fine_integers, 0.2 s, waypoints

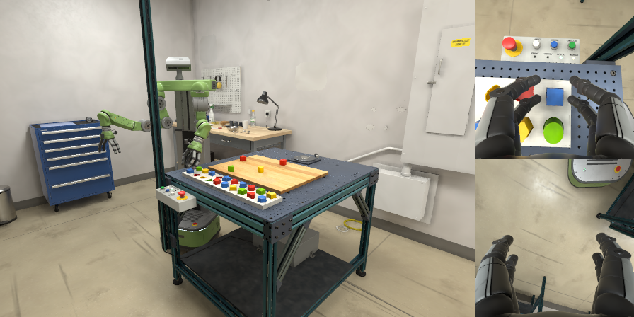R 451 -364 89, 0 0 -100, 0 100 0, 126, tips 18 -74 147, 18 74 147, -18 74 147, -18 -74 147. L 547 347 74, 45 -22 -87, -44 -90 0, 45, tips 19 31 147, 18 -31 147, -18 -31 147, -18 31 147. Base. Camera 1911 1185 523, -90 -34 -25, -35 94 -1
45095,-36444,8911,-2,-31397,1,12610,1842,-7385,14667,1842,7367,14673,-1842,7367,14673,-1842,-7366,14673,54714,34722,7432,28535,-6593,7635,4502,1873,3051,14666,1842,-3051,14669,-1842,-3098,14673,-1842,3093,14684,0,0,0

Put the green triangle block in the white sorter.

45064,-36383,8948,-2,-31408,-1,12610,1842,-7381,14668,1842,7362,14675,-1842,7362,14675,-1842,-7362,14675,48995,46736,9359,31112,338,4583,3224,1873,2528,14666,1842,-2535,14670,-1842,-2581,14673,-1842,2577,14684,-25,-1,-4
